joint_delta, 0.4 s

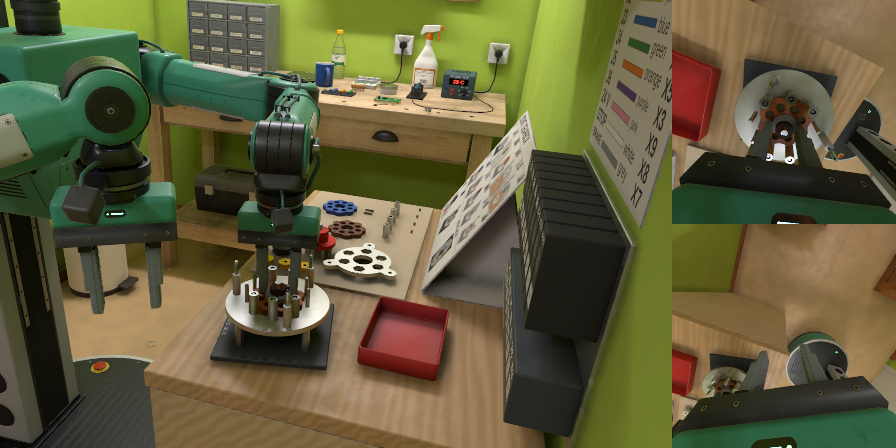R joints 88 78 -70 117 -83 106 -79, 460 -431 182, 0 0 -100, -88 -48 0, 46. L joints 88 -10 -86 69 86 -94 -3, 555 -198 86, 0 0 -100, -99 -15 0, 34. Torso joints 527. Camera 766 -878 503, -17 90 -41, 98 21 6

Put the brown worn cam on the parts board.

L500500500499500499499492
